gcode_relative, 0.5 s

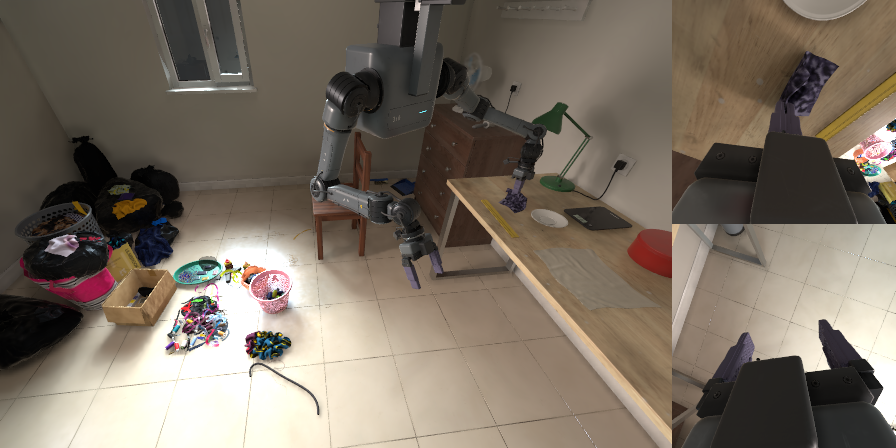R 445 -249 963, 57 0 -82, 0 -100 0, 94. L 288 657 870, 6 -1 -100, -9 -100 0, 2. Base. Camera 765 -820 1607, -65 47 -60, 59 81 0

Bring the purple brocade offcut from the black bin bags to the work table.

T2 G91 G1 X14.7 Y14.4 Z-3.6 A0.5 B2.9 C0.1 S4.3
